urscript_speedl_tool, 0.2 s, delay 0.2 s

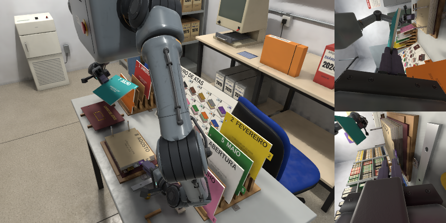R -79 708 661, -57 19 80, 14 98 -14, 10. L -307 577 1105, 49 -9 -87, 35 93 10, 4. Base. Camera 773, 0 57 82, 100 0 0

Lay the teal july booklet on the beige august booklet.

speedl(in_tool([0.000, -0.034, -0.288, 0.11, 0.23, -0.73]), a=5) # right
rq_move(227) # right
speedl(in_tool([0.048, 0.088, 0.237, -0.09, 0.14, -0.53]), a=5) # left
rq_move(254) # left
set_base([0.000, 0.000, 0.00])
